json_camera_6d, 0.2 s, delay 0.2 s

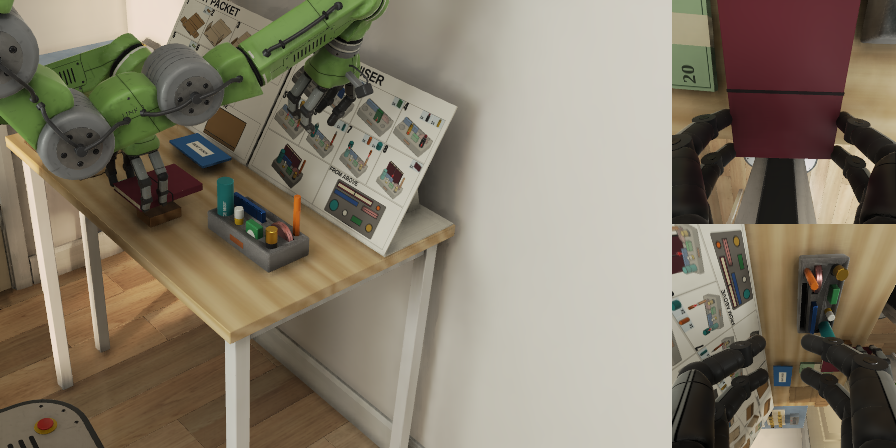R -35 -187 1468, -28 65 71, -74 31 -59, 32, tips 18 -24 147, 18 24 147, -18 24 147, -18 -24 147. L -368 -65 1570, -6 83 55, 67 44 -59, 92, tips 18 54 147, 18 -54 147, -18 -54 147, -18 54 147. Base. Camera 878, 6 -85 -53
{"right": {"position": [-0.035, -0.187, 1.468], "rotation": [0.604, 0.693, -0.394, -0.745, 0.314, -0.589], "gripper": 0.032, "thumb": [0.018, -0.024, 0.147], "index": [0.018, 0.024, 0.147], "middle": [-0.018, 0.024, 0.147], "ring": [-0.018, -0.024, 0.147]}, "left": {"position": [-0.368, -0.065, 1.570], "rotation": [0.737, -0.334, 0.588, 0.674, 0.438, -0.595], "gripper": 0.092, "thumb": [0.018, 0.054, 0.147], "index": [0.018, -0.054, 0.147], "middle": [-0.018, -0.054, 0.147], "ring": [-0.018, 0.054, 0.147]}, "base": [0.000, 0.000, 0.000]}

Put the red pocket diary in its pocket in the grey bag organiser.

{"right": {"position": [-0.035, -0.187, 1.467], "rotation": [0.604, 0.693, -0.394, -0.745, 0.314, -0.589], "gripper": 0.032, "thumb": [0.018, -0.024, 0.147], "index": [0.018, 0.024, 0.147], "middle": [-0.018, 0.024, 0.147], "ring": [-0.018, -0.024, 0.147]}, "left": {"position": [-0.353, -0.086, 1.562], "rotation": [0.842, -0.373, 0.391, 0.539, 0.618, -0.572], "gripper": 0.077, "thumb": [0.018, 0.032, 0.147], "index": [0.018, -0.018, 0.144], "middle": [-0.018, -0.017, 0.144], "ring": [-0.018, 0.015, 0.142]}, "base": [0.000, 0.000, 0.000]}
